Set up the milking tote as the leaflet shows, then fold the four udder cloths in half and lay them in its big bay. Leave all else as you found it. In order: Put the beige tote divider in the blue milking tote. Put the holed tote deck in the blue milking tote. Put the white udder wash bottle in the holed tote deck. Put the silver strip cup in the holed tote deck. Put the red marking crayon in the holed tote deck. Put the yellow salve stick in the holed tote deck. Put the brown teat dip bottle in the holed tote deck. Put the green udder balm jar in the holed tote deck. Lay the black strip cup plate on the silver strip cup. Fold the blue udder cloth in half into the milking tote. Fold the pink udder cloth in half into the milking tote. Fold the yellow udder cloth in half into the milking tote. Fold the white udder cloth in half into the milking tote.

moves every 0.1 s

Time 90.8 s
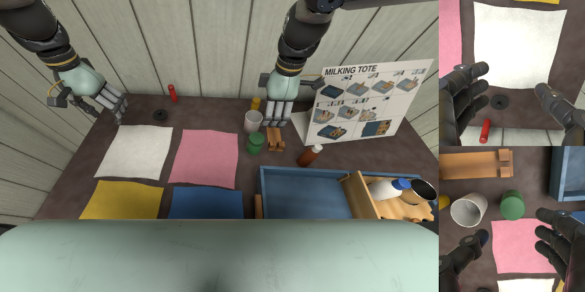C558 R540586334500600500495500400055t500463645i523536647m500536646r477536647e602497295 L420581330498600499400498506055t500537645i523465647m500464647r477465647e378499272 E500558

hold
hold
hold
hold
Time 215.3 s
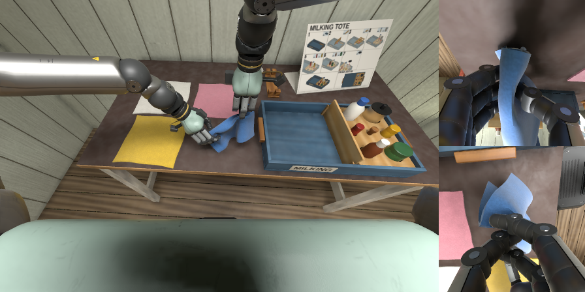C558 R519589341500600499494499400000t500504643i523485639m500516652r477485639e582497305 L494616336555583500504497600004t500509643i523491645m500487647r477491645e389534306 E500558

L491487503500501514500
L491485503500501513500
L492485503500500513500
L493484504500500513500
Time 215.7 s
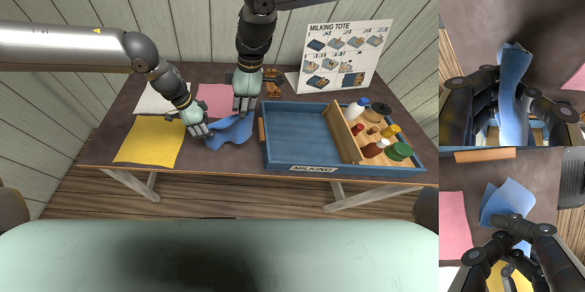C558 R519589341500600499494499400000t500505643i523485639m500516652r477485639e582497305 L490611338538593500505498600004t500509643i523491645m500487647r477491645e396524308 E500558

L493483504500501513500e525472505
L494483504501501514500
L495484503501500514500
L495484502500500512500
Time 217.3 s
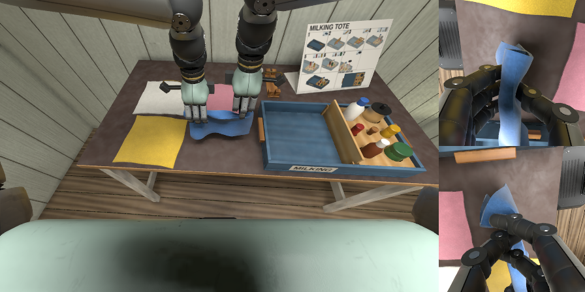C558 R519589341500600499494499400000t500504643i523485639m500516652r477485639e582497305 L484596342500600500506500600004t500509643i523491645m500487647r477491645e420503310 E500558

Lt500495498r500501500
Lm500506498
hold
Li500501500r500501500
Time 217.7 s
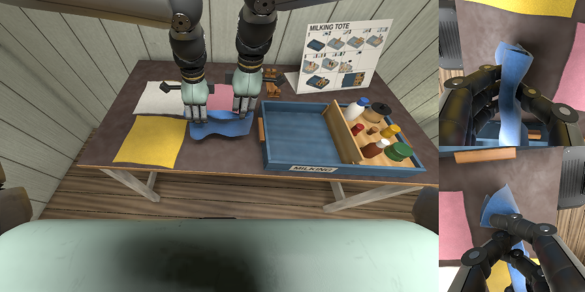C558 R519589341500600499494499400000t500505643i523485639m500516652r477485639e582497305 L484596342500600500506500600004t500509643i523491645m500487647r477491645e420503310 E500558

hold
hold
Lr500501500
hold
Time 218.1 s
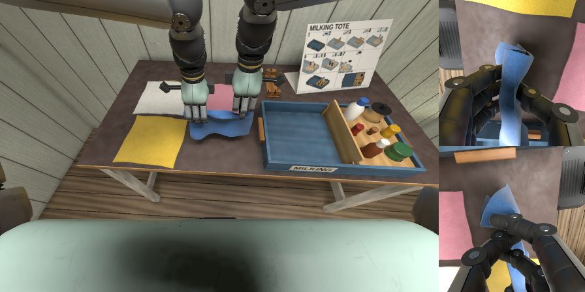C558 R519589341500600499494499400000t500504643i523485639m500516652r477485639e582497305 L484596342500600500506500600004t500509643i523492645m500487647r477492645e420503310 E500558

hold
hold
hold
hold
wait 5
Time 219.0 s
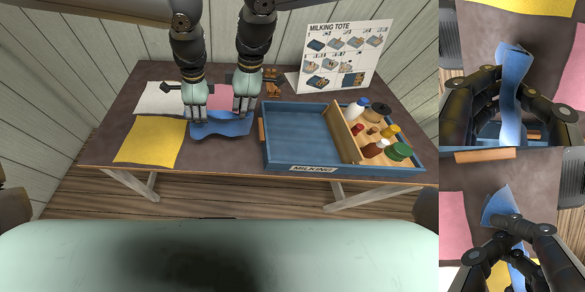C558 R519589341500600499494499400000t500505643i523485639m500517652r477485639e582497305 L484596342500600500506500600004t500509643i523492645m500487647r477492645e420503310 E500558

hold
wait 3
R500497503501500500500 L500497503501500500500
R500495508503500500500 L500495508503500500500
R500492514504500499500 L500493514504500500500
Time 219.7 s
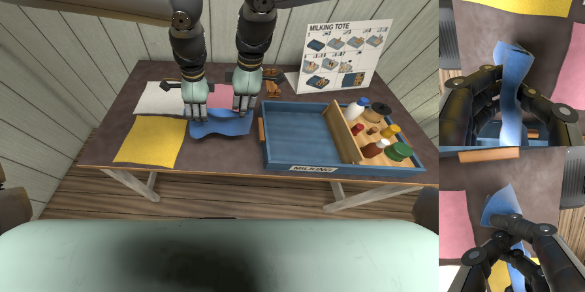C558 R519588343500600500494500400000t500504643i523485639m500516652r477485639e581496305 L484595344500600502506498600004t500509643i523492645m500487647r477492645e421502310 E500558

R500490519506500499500 L499492519505500500500
R499489521507500500500 L499491522506500500500
R499489521507500500500 L499490522507500500500
R499488521506500500500 L500489522507500499500
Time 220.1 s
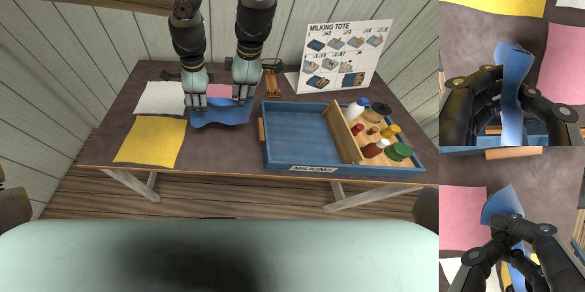C558 R519584352501600509494509401000t500505643i523485639m500517652r477485639e579495304 L484592353500600510506490599004t500509643i523492645m500487647r477492645e422501309 E500558

R500488521506500500500 L500489522507500499500
R500488522507500499500 L500489524506500500500e507496499
R500489522507500499500 L500489524506500500500e509496499
R501489521507500500500 L500489523507500500500e506497500
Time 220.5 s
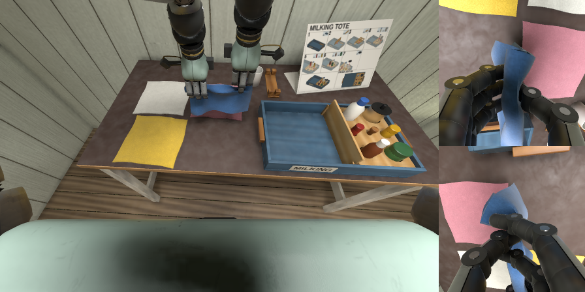C558 R519579363502598518494518402000t500504643i523485639m500516651r477485639e576493304 L484587364501598519506481598004t500509643i523492645m500487647r477492645e424499308 E500558

R501489519507500500500 L500490520507500500500e505499501
R501491515506500500500 L500492516505500499500e504500501
R500495510 L500495510503500499500
R500497505502500500500 L499496505502500500500
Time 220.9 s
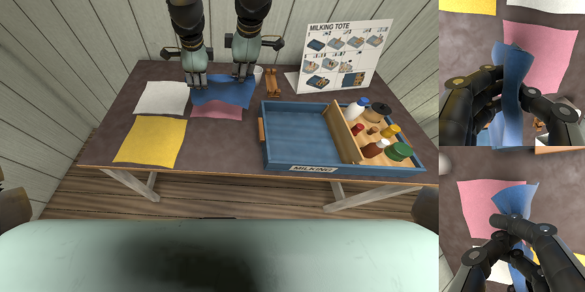C558 R519576370501597525494525404000t500504643i523485639m500516651r477485639e574492304 L484584372502597526506474596004t500509643i523492645m500487647r477492645e425498308 E500558

hold
hold
hold
hold
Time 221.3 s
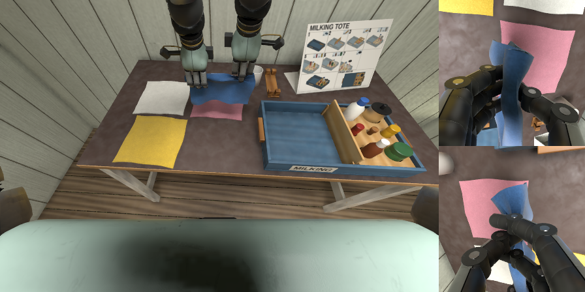C558 R519576371502596526494526404000t500504643i523485639m500516651r477485639e574492304 L484584372501596526506474596004t500509643i523492645m500487647r477492645e426498308 E500558

hold
hold
hold
B500497500
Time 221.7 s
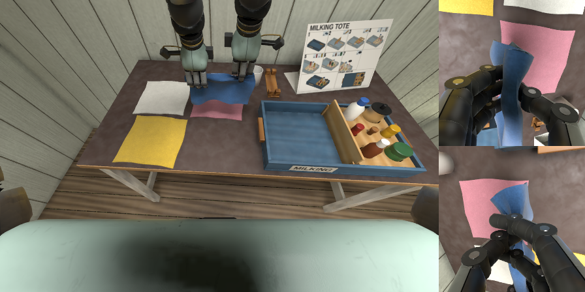C558 R519576371502596526494526404000t500504643i523485639m500516651r477485639e574492304 L484584372501596526506474596004t500509643i523492645m500487647r477492645e426498308 E500558

B499489500
B498478500
B498468500
B498458499
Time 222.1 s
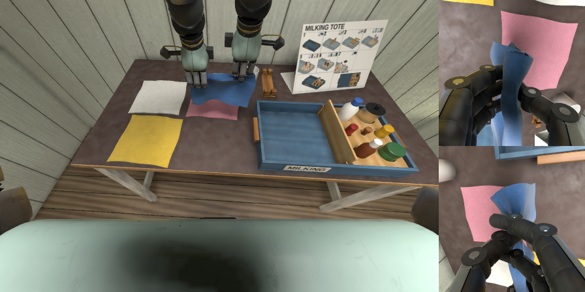C558 R520576370502596526494526404000t500505643i523485639m500516651r477485639e576492304 L485584372502596526506474596004t500509643i523492645m500487647r477492645e427498308 E500558

B497450499
B496443500
B496438500
B496436500
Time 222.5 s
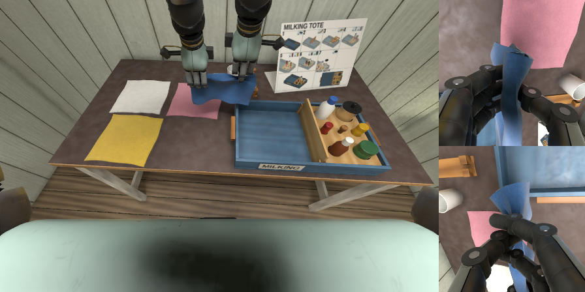C558 R519576370502596526494526404000t500504643i523485639m500516651r477485639e575492304 L484584372501596526506474596004t500509643i523492645m500487647r477492645e426498308 E500558

B495433499
B495433499
B496434499
B496440500
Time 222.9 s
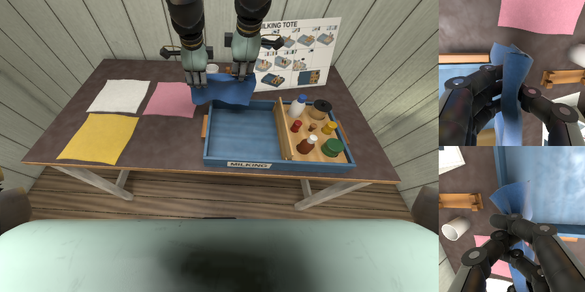C558 R519576371501596526493526404000t500504643i523485639m500516651r477485639e574492304 L484584372501596526506474596004t500509643i523492645m500487647r477492645e425498308 E500558

B496444500
B497453500
B497462499
B498471499
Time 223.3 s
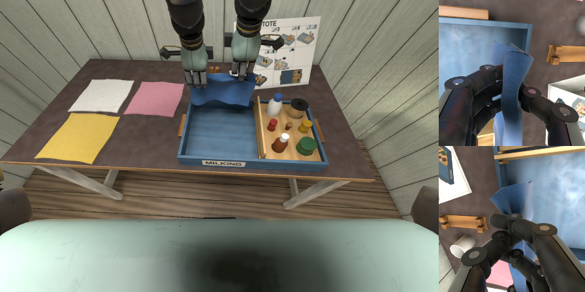C558 R519576371501596526494526404000t500505643i523485639m500516652r477485639e573492304 L484584372501596526506474596004t500509643i523492645m500487647r477492645e425498308 E500558

B499482500
B499492500
hold
hold
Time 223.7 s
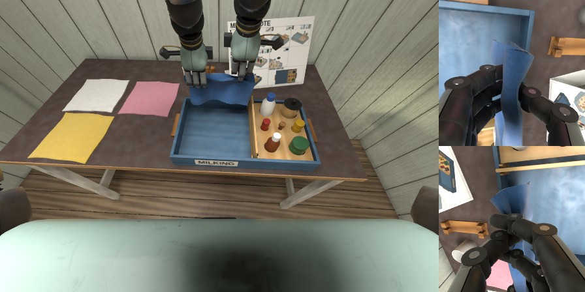C558 R519576371501596526494526404000t500504643i523485639m500516651r477485639e574492304 L484584372501596526506474596004t500509643i523492645m500487647r477492645e425498308 E500558

hold
hold
hold
hold
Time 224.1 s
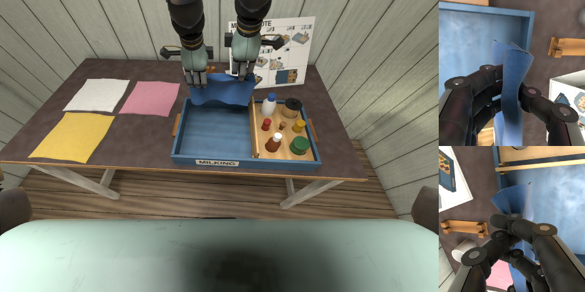C558 R519576371501596526494526404000t500504643i523485639m500516651r477485639e574492304 L484584372501596526506474596004t500509643i523492645m500487647r477492645e425498308 E500558

hold
hold
hold
hold
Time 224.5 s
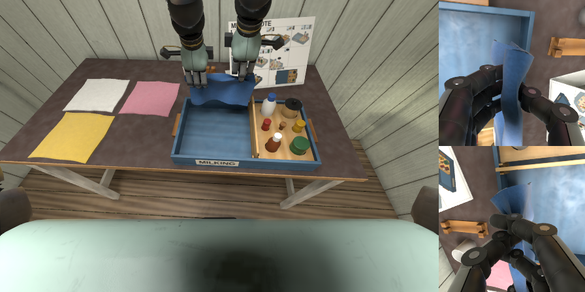C558 R519576371502596526494526404000t500505643i523485639m500516651r477485639e575492304 L484584372501596526506474596004t500509643i523492645m500487647r477492645e426498308 E500558

hold
hold
hold
hold
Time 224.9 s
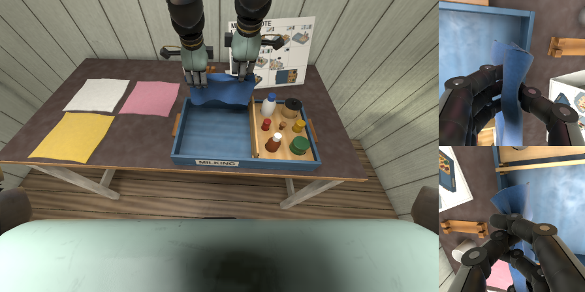C558 R519576371502596526494526404000t500504643i523485639m500516651r477485639e574492304 L484584372501596526506474596004t500509643i523492645m500487647r477492645e426498308 E500558

hold
hold
hold
R500504500 L500504500
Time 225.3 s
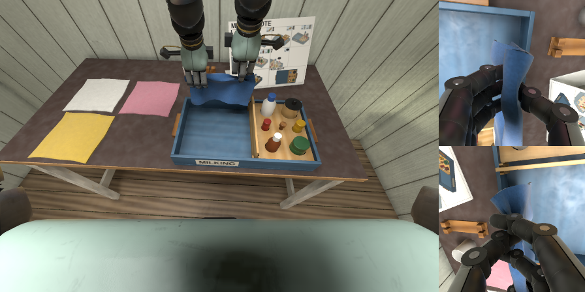C558 R519576371502596526494526404000t500504643i523485639m500516651r477485639e574492304 L484584372501596526506474596004t500509643i523492645m500487647r477492645e426498308 E500558

R499509501501500500500 L499509502501500500500
R498516503502500500500 L499516504502500500500
R498520504503499500500 L498521506503500499500
R498523504503499500500 L498523506503500499500
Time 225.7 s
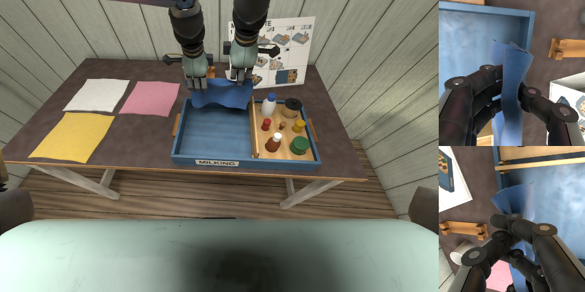C558 R518582372502596529494529404000t500504643i523485639m500516651r477485639e575496306 L484591374502596529506471596004t500509643i523492645m500487647r477492645e425502310 E500558

R498523505503500500500 L498524506503499500500
R498524505503500499500 L499525506503499500500
R498524504503500499500 L499525505503500500500
R498523503503500500500 L498523504503500499500
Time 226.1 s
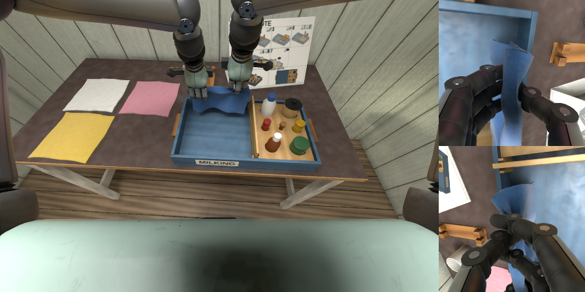C558 R517593375502595532494532406000t500504643i523485639m500516651r477485639e573501310 L483602378502595532505468594004t500509643i523492645m500487647r477492645e425508314 E500558

R499520502503500500500 L498520502503500499500
R500516499503499500500 L499517499503500500500
R500514496503499500500e499505503 L500514497503500500500e502506503
R501512493503500500500 L501512494503500500500
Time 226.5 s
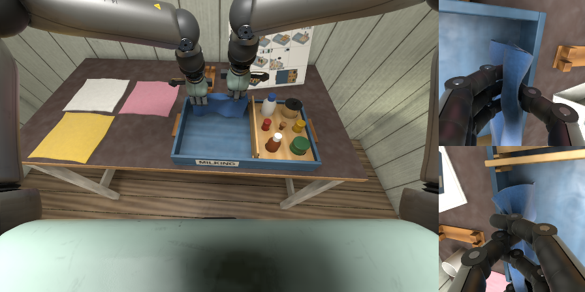C558 R517601375502593536495536407000t500504643i523485639m500516651r477485639e573505312 L483610378502593536505464593004t500509643i523492645m500487647r477492645e424512315 E500558

R500510490503500500500 L500510491503500500500
R500510488503500500500 L499509489503500500500
R500509488503500500500 L499508489503500500500
R500508488503500500500 L499507488503500500500
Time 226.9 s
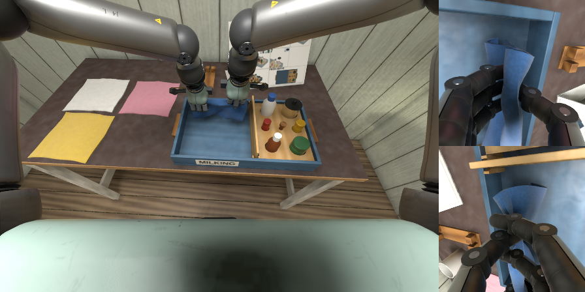C558 R517606371502591540495540409000t500504643i523485639m500516651r477485639e575506312 L482614374502592540505460591004t500509643i523492645m500487647r477492645e422513316 E500558

R500508487503500500500 L499507488503500499500
R499509486503500500500 L499508487503500499500
R499508487503500500500 L499507487503500500500
R499506489 L500505490
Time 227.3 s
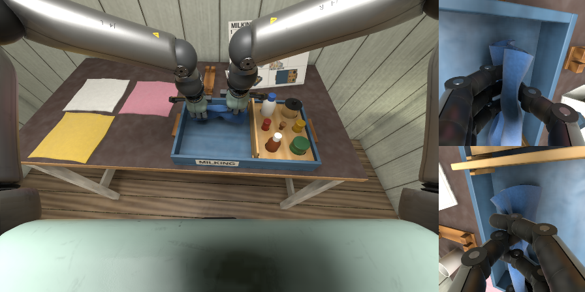C558 R517610366502589545495545411000t500504643i523485639m500516651r477485639e575507313 L482618370503590544505456589004t500509643i523492645m500487647r477492645e420515316 E500558

R500504492501500500500 L500504493501500500500
R500501496 L500502497501500500500
hold
hold
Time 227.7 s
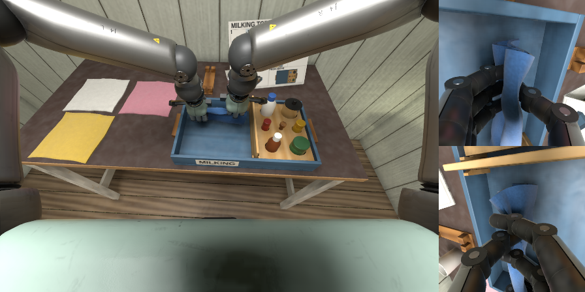C558 R517611364502589545495545411000t500505643i523485639m500516651r477485639e575507313 L482619368503589545505454589004t500509643i523492645m500487647r477492645e420515316 E500558

hold
hold
hold
R500501497501500499500 L500500497
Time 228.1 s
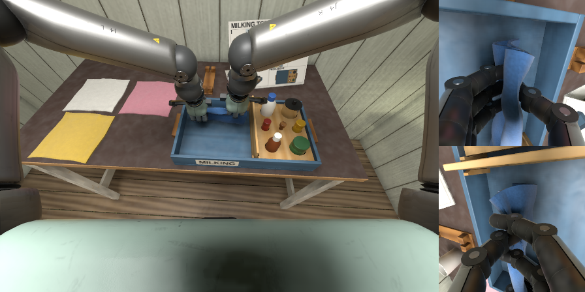C558 R517611364503589545495546411000t500504643i523485639m500516651r477485639e575507313 L482619368503589545505455589004t500509643i523492645m500487647r477492645e420515316 E500558

R500503495 L500501495501500500500
R499506491502500500500 L499503492502500500500
R499507489 L499505489502500500500
R499508488502500500500 L500507488503500500500
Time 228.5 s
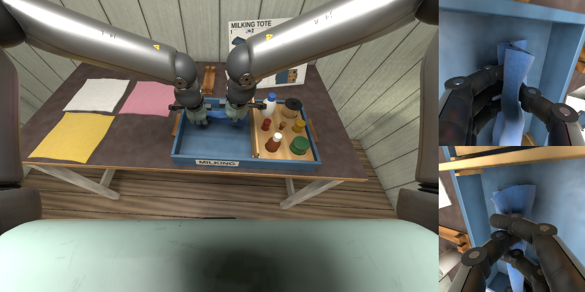C558 R516614361503588548495548412000t500504643i523485639m500516651r477485639e574508314 L482621365503588548505452588004t500509643i523492645m500487647r477492645e420516316 E500558

R499508489503500500500 L500507488503500500500
R499510489503500500500 L499507487502500500500
R499510489502500500500 L499507487502500500500
R500509489502500500500e493503503 L499507488503500500500e504502502
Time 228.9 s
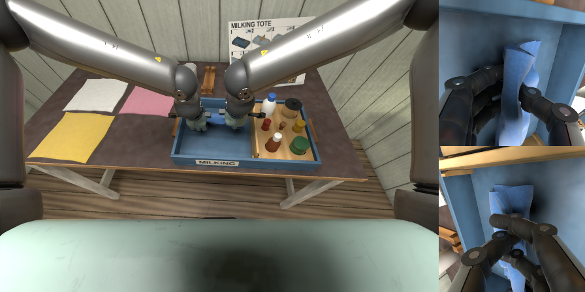C558 R516618356503586551495551414000t500504643i523485639m500516651r477485639e572510315 L481625360503586551505449586004t500509643i523492645m500487647r477492645e420517317 E500558

R500509489503500500500 L500506488
R500509488503499500500 L500505488502500500500
R500509488502500500500 L499506488502500500500
R500506491502500500500m500467485 L500505491502500500500
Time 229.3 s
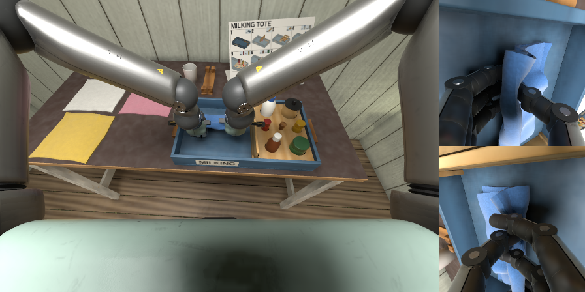C558 R516623352503584554495554416000t500504643i523485639m500516651r477485639e568512317 L481628355503584553505446584004t500509643i523492645m500487647r477492645e421518318 E500558

R500504494 L501504494
L501501496501500500500
R500500498
L500499499
hold
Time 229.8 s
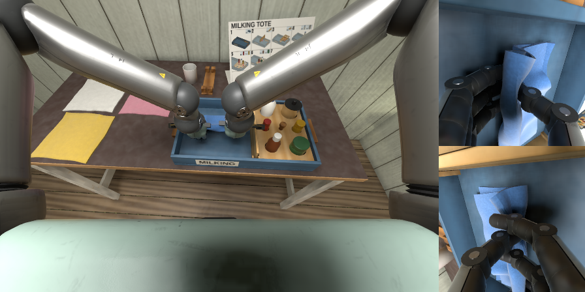C558 R516623351503584555496555416000t500505643i523485639m500516651r477485639e567512317 L481628354503584554505445584004t500509643i523492645m500487647r477492645e422519318 E500558

hold
hold
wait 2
Rm500469486
Rt500518486i500503502m500470487r500503501
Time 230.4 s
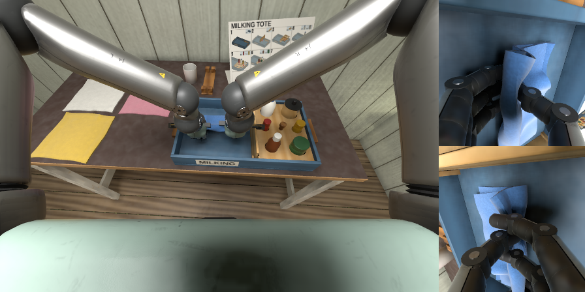C558 R516623351503584555496555416000t500504643i523485639m500516651r477485639e567512317 L481628354503584554505446584004t500509643i523492645m500487647r477492645e422519318 E500558

Rt500505494i500513505m500481492r500513505
Rt500491501i500520507m500492495r500519507 L500498499
Rt500483503i500520506m500494495r500520506
Rt500485502i500515504r500515504
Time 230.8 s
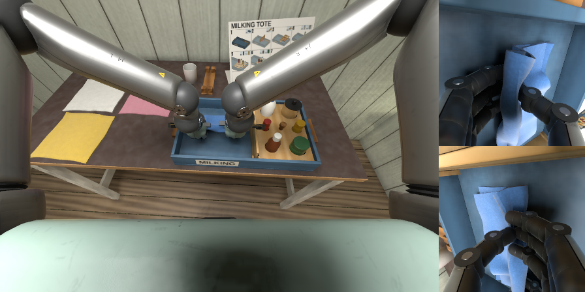C558 R516623351503584555496555416000t500493646i523504645m500510647r477504645e567512317 L481628354503584554505446584004t500509643i523492645m500487647r477492645e422519318 E500558

Rt500489501i500508502m500499498
Rt500498499
Rt500502499i500501500m500500501r500501500
R501500498t500499499i500503500m500504501r500503500 Lt500496499m500505499
Rt500501500i500501500m500501501r500501500 L500498498t500501500i500499501m500503499r500498501
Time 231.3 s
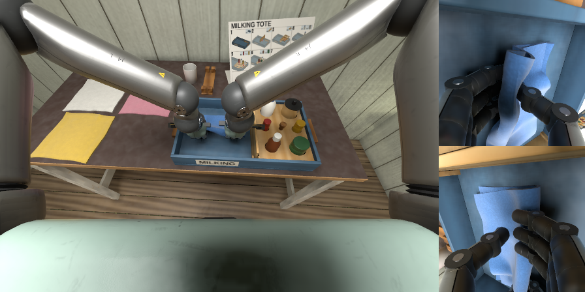C558 R516623351503584555496555416004t500488645i523510647m500510647r477510647e568512317 L481628354503584554505446584004t500509643i523492645m500487647r477492645e422519318 E500558

R500500498500500499500t500497500i500504500m500504500r500504500 L500497498t500507501i500494501m500498499r500494501
R500500498t500499500i500501500m500501500r500501500 L501496498t500505501i500497501m500502499r500497501
Rt500496500i500504500m500504500r500504500 L500497498t500507502i500495501m500498500r500495501
R500499498t500499500i500501500m500501500r500501500 L500498498t500503501i500498501m500500501r500498501
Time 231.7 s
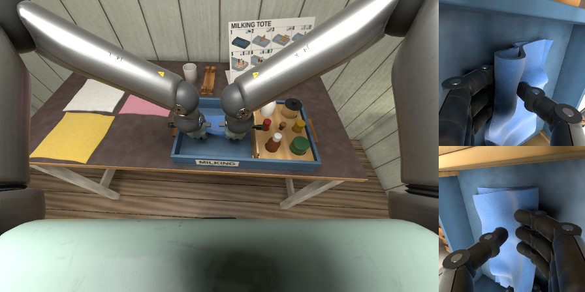C558 R516624351504584554496555416009t500486645i523512647m500512647r477512647e567513317 L481627354503584554505446584009t500514645i523488646m500487646r477488646e422518318 E500558

R500499498t500497500i500503500m500503500r500503500 L500498498t500505500i500495500m500496500r500495500
R500499498t500500499i500501500m500500499r500501500 L500497498t500501500i500499500m500499500r500499500
R500499498t500496500i500503500m500503500r500503500 L500497497t500503500i500497500m500497500r500497500
R500498498t500499500i500501500m500501500r500501500 L500497497t500501500i500499500m500499500r500499500
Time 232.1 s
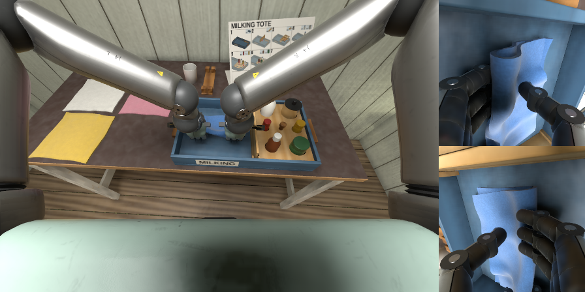C558 R516624350504584554496555416012t500484645i523515647m500514646r477515647e567512317 L481627353503584554505446584015t500517645i523485647m500485647r477485647e422518318 E500558

R500497496t500496500i500503500m500504500r500503500 L500497495t500504500i500496500m500496500r500496500
R501497492t500494500i500506500m500506500r500506500 L500496491t500507500i500493500m500493500r500493500
R500497489t500491500i500509500m500509500r500509500 L500496488t500510500i500490500m500490500r500490500
R500497488t500489500i500511500m500511500r500511500 L500496486t500511500i500489500m500489500r500489500
